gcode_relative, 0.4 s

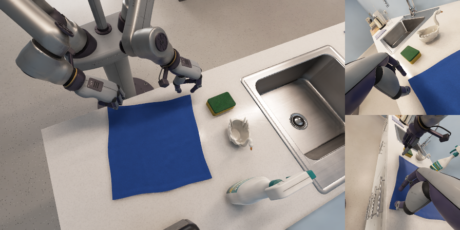R 485 -169 57, -1 0 -100, 62 78 0, 11, tips 17 28 137, 25 74 138, 6 36 99, -11 31 88. L 581 82 63, 0 0 -100, -39 -92 0, 12, tips 17 -27 137, 25 -75 138, 5 -37 98, -11 -31 88. Camera 842 -199 647, -31 28 -91, 56 83 6

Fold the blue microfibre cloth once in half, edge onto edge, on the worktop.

T1 G91 G1 X0.0 Y-2.6 Z-29.5 A0.5 B0.1 C0.0 S11.2
T2 G91 G1 X-3.2 Y-1.7 Z-30.0 A0.5 B0.1 C0.0 S11.9
